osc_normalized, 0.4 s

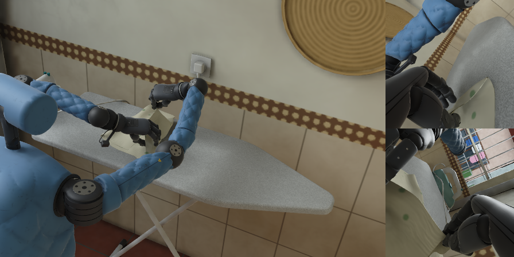R 722 -150 976, 34 43 -84, -35 89 31, 0, tips 16 43 123, 24 51 125, 6 47 125, -13 47 121. L 576 -207 913, 46 -23 -86, -35 84 -41, 19, tips 17 -30 123, 25 -65 125, 6 -66 125, -14 -64 121. Camera -645 -861 1930, 77 31 -56, 42 -91 7

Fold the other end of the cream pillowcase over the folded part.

[0.000, 0.000, 0.000, 0.000, 0.000, 0.000, 1.00, 0.000, 0.000, 0.000, 0.000, 0.000, 0.000, 0.000, 0.000, 0.000, 0.000, 0.000, 0.000, -0.012, 0.029, 0.009, 0.000, 0.000, 0.000, 0.99, 0.004, -0.052, -0.012, -0.005, 0.047, -0.008, 0.000, 0.036, -0.005, 0.003, 0.037, 0.000]
